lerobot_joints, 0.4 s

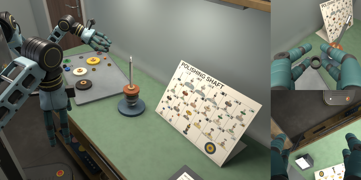R joints 49 82 -22 127 -77 115 135, 339 -332 352, 0 0 -100, 0 100 0, 112, tips 19 -66 131, 19 66 131, -19 66 131, -19 -66 131. L joints 5 25 7 135 37 -76 90, 520 235 304, 82 -29 -49, -33 -94 0, 15, tips 19 16 131, 19 -15 131, -19 -18 131, -19 17 131. Torso joints 743. Base. Camera 453 -816 812, 16 78 -60, 98 -20 0
{"right_j1.pos": 49.0, "right_j2.pos": 81.5, "right_j3.pos": -21.6, "right_j4.pos": 127.3, "right_j5.pos": -77.1, "right_j6.pos": 115.2, "right_j7.pos": 135.2, "right_grip.pos": 100, "right_thumb_x.pos": 18.6, "right_thumb_y.pos": -65.9, "right_thumb_z.pos": 131.2, "right_index_x.pos": 18.6, "right_index_y.pos": 65.7, "right_index_z.pos": 131.2, "right_middle_x.pos": -18.6, "right_middle_y.pos": 65.7, "right_middle_z.pos": 131.2, "right_ring_x.pos": -18.6, "right_ring_y.pos": -65.7, "right_ring_z.pos": 131.2, "left_j1.pos": 4.7, "left_j2.pos": 25.0, "left_j3.pos": 6.8, "left_j4.pos": 134.5, "left_j5.pos": 36.9, "left_j6.pos": -76.2, "left_j7.pos": 89.5, "left_grip.pos": 13, "left_thumb_x.pos": 18.6, "left_thumb_y.pos": 15.8, "left_thumb_z.pos": 131.1, "left_index_x.pos": 18.6, "left_index_y.pos": -15.4, "left_index_z.pos": 130.9, "left_middle_x.pos": -18.6, "left_middle_y.pos": -17.6, "left_middle_z.pos": 131.5, "left_ring_x.pos": -18.6, "left_ring_y.pos": 17.5, "left_ring_z.pos": 131.5, "t1.pos": 743.3, "forward.pos": 0.0, "left.pos": 0.0, "turn_left.pos": 0.0}

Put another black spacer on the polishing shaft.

{"right_j1.pos": 49.0, "right_j2.pos": 81.6, "right_j3.pos": -21.6, "right_j4.pos": 127.3, "right_j5.pos": -77.0, "right_j6.pos": 115.2, "right_j7.pos": 135.2, "right_grip.pos": 100, "right_thumb_x.pos": 18.6, "right_thumb_y.pos": -65.8, "right_thumb_z.pos": 131.2, "right_index_x.pos": 18.6, "right_index_y.pos": 65.7, "right_index_z.pos": 131.2, "right_middle_x.pos": -18.6, "right_middle_y.pos": 65.7, "right_middle_z.pos": 131.2, "right_ring_x.pos": -18.6, "right_ring_y.pos": -65.7, "right_ring_z.pos": 131.2, "left_j1.pos": 23.8, "left_j2.pos": 25.9, "left_j3.pos": -2.0, "left_j4.pos": 125.8, "left_j5.pos": 52.3, "left_j6.pos": -83.2, "left_j7.pos": 83.6, "left_grip.pos": 14, "left_thumb_x.pos": 18.6, "left_thumb_y.pos": 15.9, "left_thumb_z.pos": 131.2, "left_index_x.pos": 18.6, "left_index_y.pos": -15.2, "left_index_z.pos": 131.1, "left_middle_x.pos": -18.6, "left_middle_y.pos": -1.6, "left_middle_z.pos": 125.5, "left_ring_x.pos": -18.6, "left_ring_y.pos": 1.5, "left_ring_z.pos": 125.6, "t1.pos": 743.3, "forward.pos": -0.1, "left.pos": 0.1, "turn_left.pos": 0.0}
